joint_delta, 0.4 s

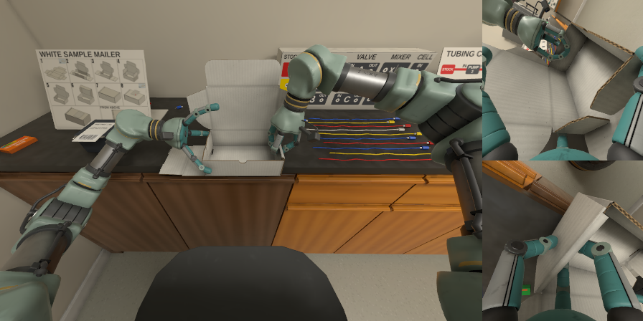R joints 105 32 -91 96 -106 106 120, 508 -112 47, 1 17 -99, -2 99 17, 3, tips 0 -16 144, 5 4 140, -5 4 140. L joints 53 39 -34 98 -80 76 169, 511 77 93, 2 -98 -18, -86 8 -51, 142, tips 0 101 134, 87 -50 134, -86 -50 135. Torso joints 294. Base. Head 0 43. Camera 109 0 379, 73 0 -69, 0 -100 0

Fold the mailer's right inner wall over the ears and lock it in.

R526459457494473534503511t500525485i478486481m521487482 L498498500499502499498500t500497502i500500500m499501500 B500500500
